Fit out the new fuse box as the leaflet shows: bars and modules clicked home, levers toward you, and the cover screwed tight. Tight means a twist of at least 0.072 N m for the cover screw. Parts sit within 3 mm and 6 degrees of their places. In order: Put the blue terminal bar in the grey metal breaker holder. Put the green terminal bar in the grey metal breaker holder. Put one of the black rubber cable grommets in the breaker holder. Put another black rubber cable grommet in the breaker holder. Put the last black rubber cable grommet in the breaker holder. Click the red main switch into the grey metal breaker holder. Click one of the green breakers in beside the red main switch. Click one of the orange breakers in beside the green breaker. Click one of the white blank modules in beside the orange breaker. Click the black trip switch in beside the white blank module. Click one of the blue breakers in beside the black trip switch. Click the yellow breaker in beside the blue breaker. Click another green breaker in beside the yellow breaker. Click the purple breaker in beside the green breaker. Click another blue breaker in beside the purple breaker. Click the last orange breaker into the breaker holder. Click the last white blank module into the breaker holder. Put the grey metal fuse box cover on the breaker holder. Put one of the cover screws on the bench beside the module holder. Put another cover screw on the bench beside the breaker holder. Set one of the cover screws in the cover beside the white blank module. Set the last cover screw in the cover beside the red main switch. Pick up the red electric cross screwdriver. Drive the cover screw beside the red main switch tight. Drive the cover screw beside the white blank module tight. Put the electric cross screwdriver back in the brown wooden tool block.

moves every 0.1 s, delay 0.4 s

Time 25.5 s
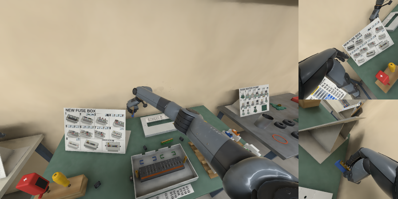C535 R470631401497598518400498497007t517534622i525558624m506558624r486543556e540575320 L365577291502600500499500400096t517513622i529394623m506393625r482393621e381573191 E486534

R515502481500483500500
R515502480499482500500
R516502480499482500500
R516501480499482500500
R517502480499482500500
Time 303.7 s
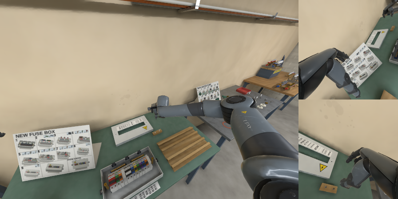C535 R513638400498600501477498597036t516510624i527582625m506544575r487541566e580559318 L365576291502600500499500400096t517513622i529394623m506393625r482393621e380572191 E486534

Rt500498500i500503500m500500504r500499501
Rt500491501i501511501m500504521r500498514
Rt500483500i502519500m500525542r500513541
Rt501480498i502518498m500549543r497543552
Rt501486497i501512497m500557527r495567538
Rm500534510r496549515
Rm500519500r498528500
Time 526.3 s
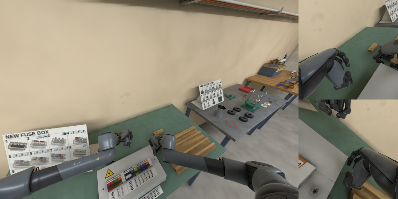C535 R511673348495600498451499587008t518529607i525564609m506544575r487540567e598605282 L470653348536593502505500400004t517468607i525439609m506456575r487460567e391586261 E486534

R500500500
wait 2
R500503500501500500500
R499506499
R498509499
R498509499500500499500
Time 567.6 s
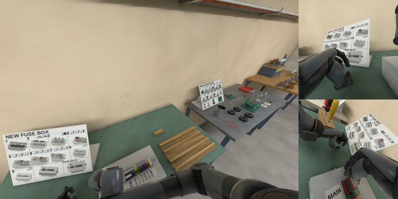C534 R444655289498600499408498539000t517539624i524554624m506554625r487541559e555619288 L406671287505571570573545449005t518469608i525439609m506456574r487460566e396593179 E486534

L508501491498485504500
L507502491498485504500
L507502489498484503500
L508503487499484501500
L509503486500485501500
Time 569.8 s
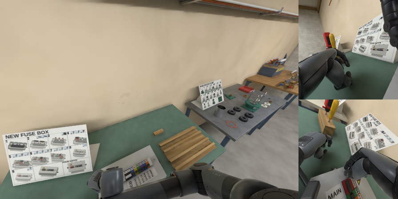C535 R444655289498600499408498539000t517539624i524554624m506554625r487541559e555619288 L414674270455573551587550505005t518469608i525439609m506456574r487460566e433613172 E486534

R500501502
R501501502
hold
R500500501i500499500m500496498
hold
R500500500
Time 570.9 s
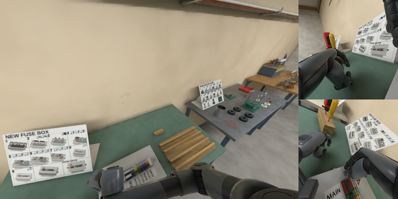C535 R444655290498600499408498539000t517539623i524555624m506554624r487541559e556619288 L414674270455573551587550505005t518469608i525439609m506456574r487460566e433613172 E486534

hold
R500500499
hold
hold
hold
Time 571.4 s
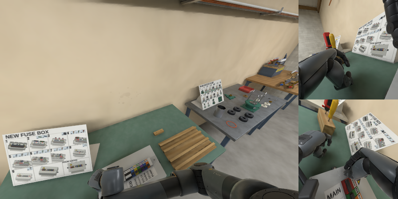C535 R444656290498600499408498539000t517539623i524555624m506554624r487541559e556619288 L414674270455573551587550505005t518469608i525439609m506456574r487460566e432613172 E486534

hold
R500501500
R500502500
hold
hold
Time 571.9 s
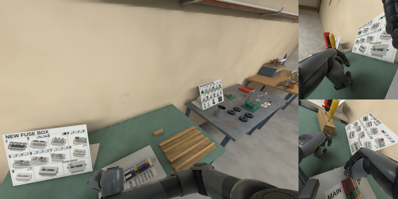C535 R444656290498600499408498539000t517539623i524555624m506554624r487541559e555619288 L414674270455573551587550505005t518469608i525439609m506456574r487460566e432613172 E486534

Ri500497499
hold
hold
R500501501
R500502501
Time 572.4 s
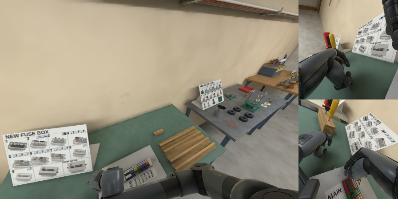C535 R444656290498600499408498539000t517539623i524555624m506554624r487541559e555620288 L414674270455573551587550505005t518469608i525439609m506456574r487460566e432613172 E486534

R500502501
R501502500
R501502500
R500502500
hold
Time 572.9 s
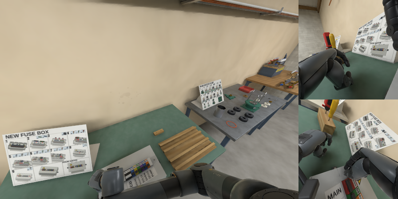C535 R444657290498600499408498539000t517539624i524554624m506554624r487541559e556620288 L414674270455573551587550505005t518469608i525439609m506456574r487460566e432613172 E486534

hold
R500500500
hold
Rt500503499i500499499m500498499
Rt500501500i500499500m500499500
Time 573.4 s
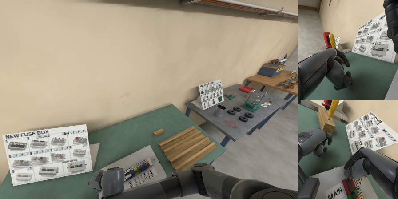C534 R444657290498600499408498539000t517539624i524554624m506554624r487541559e556620287 L414674270455573551587550505005t518469608i525439609m506456574r487460566e432613172 E486534

Rt500499500i500501500m500501500
Rt500499500i500501500
Rt500498500i500502500m500502500
Rt500498500i500503500m500503500
Rt500496500i500505500m500505500
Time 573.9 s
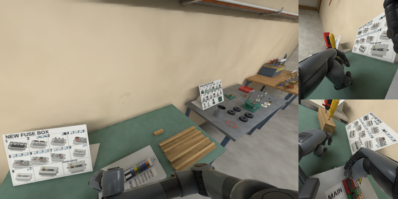C535 R444658290498600499408498539000t517538624i524555624m506554625r487541559e556620287 L414674270455573551587550505005t518469608i525439609m506456574r487460566e432613172 E486534

hold
Rr500499503
Rr500499505
Rr500499505
Rr500500504
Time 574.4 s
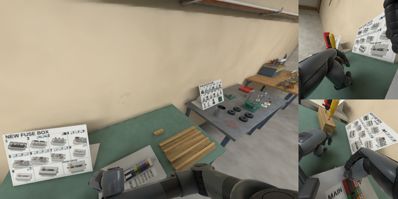C535 R444658290498600499408498539009t517534624i525559624m506559625r487541559e556620287 L414674270455573551587550505005t518469608i525439609m506456574r487460566e432613172 E486534

hold
Rr500500502
hold
hold
R500498500
R500495500
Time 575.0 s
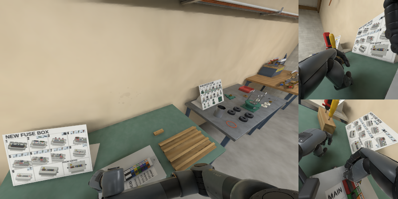C535 R444658290498600499408498539010t517534624i525560624m506560625r487540566e556620287 L414674270455573551587550505005t518469608i525439609m506456574r487460566e432613172 E486534

R500492500
R500491500
R500491500
R500491500
R500492500
R500492500
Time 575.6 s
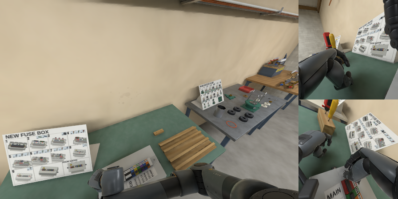C535 R444655290498600499408498539010t517534624i525560624m506560625r487540567e555619288 L414674270455573551587550505005t518469608i525439609m506456574r487460566e432613172 E486534

R500492500
R500493500
hold
hold
hold
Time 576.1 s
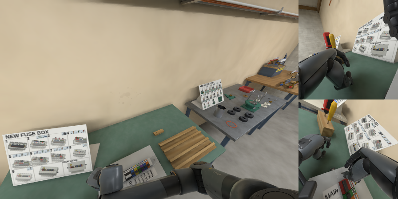C535 R444650290497600499408498539010t517534624i525560624m506560625r487540567e555619289 L414674270455573551587550505005t518469608i525439609m506456574r487460566e432613172 E486534

R500498500 L500498500
R500492500e500491503 L500492500e498493501
R500485500e500482502 L500485500e498484501
R500478500e500478501 L500478501e499478501
R501473500e499478501 L500473500e499477499
R501475500e499479501 L500475500e500478499
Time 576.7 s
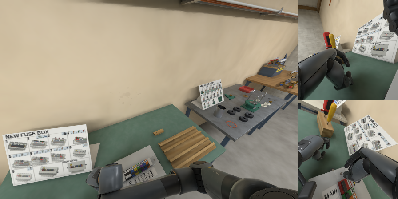C535 R444649290498600499408498539010t517534624i525560624m506560625r487540567e555618289 L414674270455573551587550505005t518469608i525439609m506456574r487460566e432612172 E486534

R500478500e499479500 L500478500e500479499
R500481500e500479500 L500481500e500480500
R500481500e500479500 L500481500e500480500
R500481500e500480500 L500480500e500480500
R500480500e499480499 L500480500e500480500
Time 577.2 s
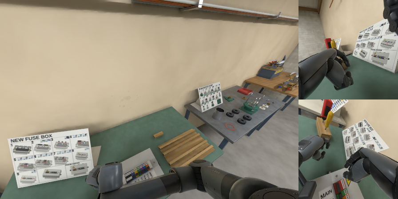C534 R444648290498600499408498539010t517534624i525560624m506560625r487540567e554617290 L414672270455573551587550505005t518469608i525439609m506456574r487460566e432612172 E486534

R500483500e500480499 L500484499e500481501
R500490500e501485499 L500491500e500486502
hold
hold
R500500500
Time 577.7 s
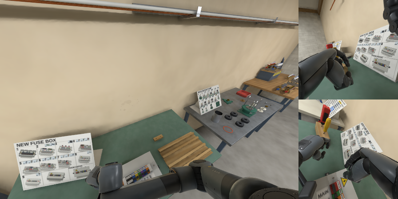C535 R444648290498600499408498539010t517534624i525560624m506560625r487540567e555617290 L414673270455573551587550505005t518469608i525439609m506456574r487460566e432612172 E486534

hold
hold
Lt499501501i500498502m500500501
Lt499507508i501488511m500499514r500501506
Lt499522515i502471516m500484535r501500526
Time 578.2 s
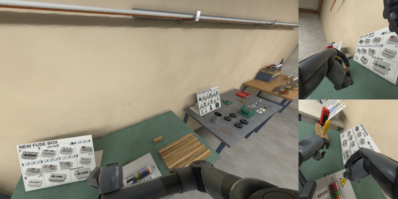C534 R444649290498600499408498539010t517534624i525560624m506560625r487540567e555618290 L414674270455573551587550505005t518469608i525439609m506456574r487460566e432613172 E486534

Lt500533514i503461511m500453546r499474550
Lt501532506i503469502m500441534r495437547
Lt501523500m500453514r495435526
Lt500512498m500479501
Lt500506499i500498500m500492500
Lm500497500r500495499
Li500501501m500501500r500501500
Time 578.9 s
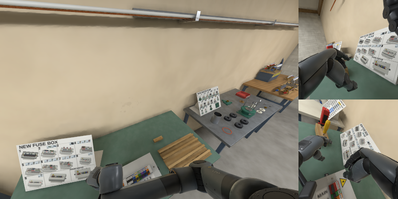C535 R444649290498600499408498539010t517534624i525560624m506560625r487540567e555618290 L414674270455573551587550505086t517504624i529397624m506407625r485421622e432613172 E486534

R504501503501500500500 L500500499498501501500t500495502i499512502m500507500r501507500
R510502509504501501500 L500502498495502502500t500489502m500511500r501512500
R518503516507503502500 L499504496492503504500i499510500m500511500r501512500
R526504521509504503500 L498505494488504506500i500502499m500504499r500505500
R530504525511504504500 L497506491484505507500t500497500i500503500m500505500r500504500
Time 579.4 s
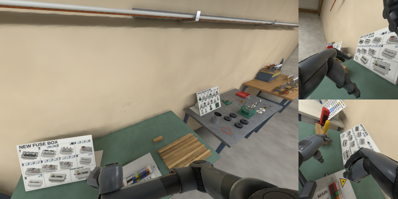C535 R444649290498600499408498539010t517534624i525560624m506560625r487540567e555618290 L414674270455573551586550505096t517513622i529394624m506395625r482395621e432613172 E486534

R531504527512504505500 L496507489481506508500t500497500
R531505527512505504500 L494508487478507510500t500497499
R530506526512505504500 L493509485475508512500t500501500i500499500m500500499
R525509526513505504500e527496487 L492509483472509513500t500491501i500505500m500503500
R519513525514506505500e518500485 L491507483471509513500t499498500i500501500m500501500
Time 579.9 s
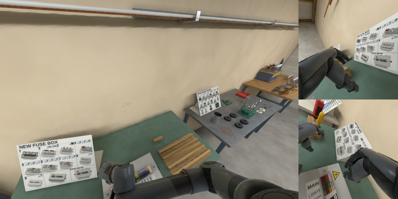C535 R456651301493599515411487543010t517534624i525560624m506560625r487540567e571617287 L412677266451578538581557487078t517501624i528407625m506407625r483408621e430612171 E486534

R513517524515506505500e510505482 L490506482472508513500t500492500i500502500m500502500
R510519523515506505500e505508481 L489505482472508513500t500485499i500506500m500504500
R508519522515506505500e501508482 L489504482472508513500t500503499i500499499m500499500
R508520522516506505500e498508484 L489503483472508513500
R509520522516506505500e495507489 L488502483471508513500
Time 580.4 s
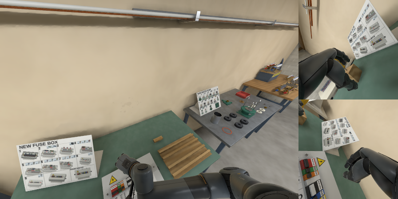C535 R469656315487591539417469546010t517533624i525560624m506560625r487540567e583617279 L408681257436577508562557447068t517495624i527411625m506410625r483409621e426610170 E486534

R509521522515506505500e493505495 L487501483471508513500i500498500
R507517519513505505500 L487499483471508513500
R505513514510504504500 L487498484472508513500
R503507509506502503500 L487497485472507513500
L487496485471507514500
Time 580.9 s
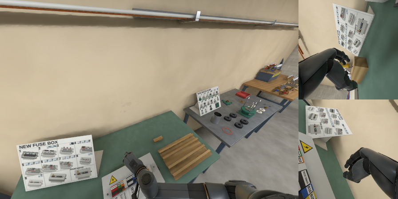C534 R474666328486575564426449543010t517533624i525560624m506560625r487540567e582621273 L401683247419556483540532414071t517497623i528410624m506410625r483409621e421607170 E486534

L488495486471507514500e489495501
L487494486472507514500
L487493487472507514500
R500500500 L487493488471506514500
L488492489471506514500
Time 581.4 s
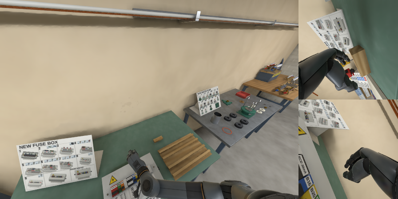C535 R476671333485566574431440540010t517533624i525560624m506560625r487540567e580621274 L394680237406522474524490403072t517497623i528409624m506409624r483409621e417604169 E486534

L488491490472506514500
L488491491472506514500
L488491492471505514500
L489491492471505514500
L489491493471505514500
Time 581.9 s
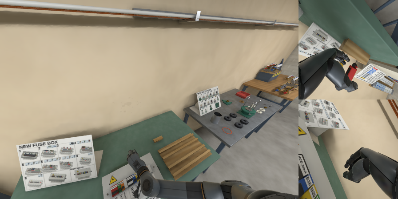C535 R476671333485566574431440540010t517533624i525560624m506560625r487540567e580621274 L387675231402485485521446418072t517497623i528409624m506409624r483409621e412600169 E486534

L490491494472505514500
L490491495472505515500
L490491496471505515500
L490491496471504515500
L491492497472504515500
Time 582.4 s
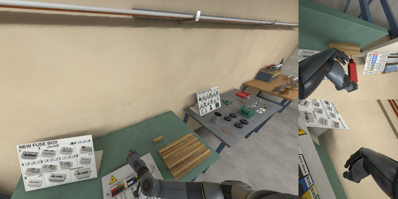C535 R476671333485566574431440540010t517533624i525560624m506560625r487540567e580621274 L381669228410459511532418453072t517497623i528409624m506409624r483409621e408597169 E486534

L491493497472504515500
L492493498472504515500e490493504
L492494498471503515500
L491495499471503515500
L491495498472503515500
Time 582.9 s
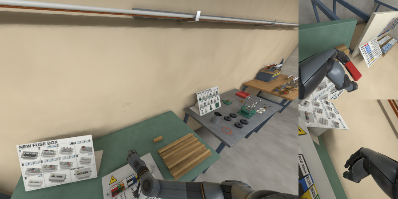C535 R476671333485566574431440540010t517533624i525560624m506560625r487540567e580621274 L376664227425450544554416495072t517497623i528409624m506409624r483409621e404593170 E486534

L491495499472503516500
L492496499472503516500
L491497499472502516500
L491498498472502516500
L491498498474502514500
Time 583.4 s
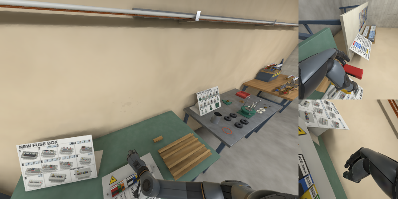C535 R476670333485566574431440540010t517533624i525560624m506560625r487540567e580621274 L372661226441463572575441531072t517497623i528409624m506409624r483409621e399589171 E486534

L493499498478501512500
L494499499483500510500
L496499499488500507500
L498500499493501504500
L499500500
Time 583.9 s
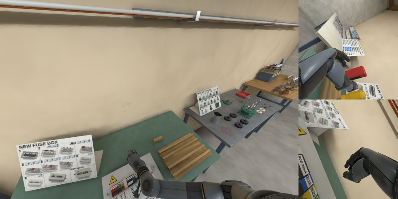C535 R476670333485566574431440540010t517533624i525560624m506560625r487540567e580621274 L368661226452489587587485547072t517497623i528409624m506409624r483409621e396585173 E486534

hold
hold
L500500500
L497500502
L493501504
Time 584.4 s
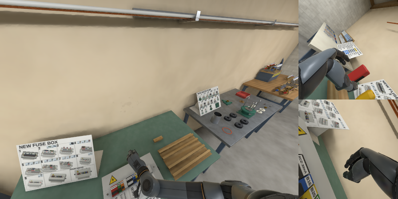C534 R476670333485566574431440540010t517533624i525560624m506560625r487540567e580621274 L366661226453499588588501547072t517497623i528409624m506409624r483409621e395584173 E486534

L487502507
L483502510
L482502512
L485502513
L488501513
L491501513
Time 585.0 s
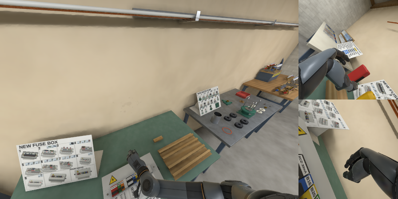C534 R476670333485566574431440540010t517533624i525560624m506560625r487540567e580621274 L362661228453498588588500547072t517497623i528409624m506409624r483409621e394585175 E486534

L493500513
L494500513
L493500514
L493500514
L493500513
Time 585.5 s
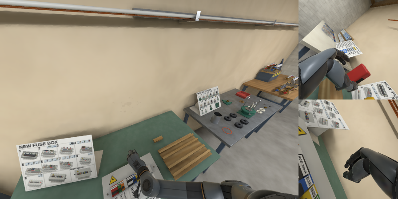C535 R476670333485566574431440540010t517533624i525560624m506560625r487540567e580621274 L355662235453498588588500547072t517497623i528409624m506409624r483409621e393586178 E486534

L493500512
L494500510
L496500507
L499500504
L500500501
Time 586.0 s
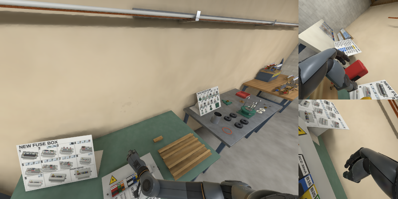C535 R476670333485566574431440540010t517533624i525560624m506560625r487540567e580621274 L351662242453498588588500547072t517497623i528409624m506409624r483409621e392588180 E486534

hold
hold
L501500500t500493500i499506500m500505500r500505500
hold
L501500500t500493500i499506500m500505500r500505500
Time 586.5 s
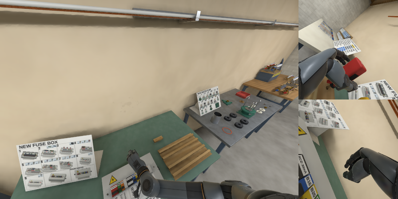C534 R476670333485566574431440540010t517533624i525560624m506560625r487540567e580621274 L350662245453498588588500547072t517497623i528409624m506409624r483409621e391588181 E486534

Lt500494500i499506500m500505500r500505500
Lt500495500i499505500m500505500r500505500
Lt500495500i499505500m500505500r500505500
Lt500496500i500505500m500505500r500505500
Lt500496500i500505500m500505500r500505500
Lt500497500i500505500m500505500r500505500
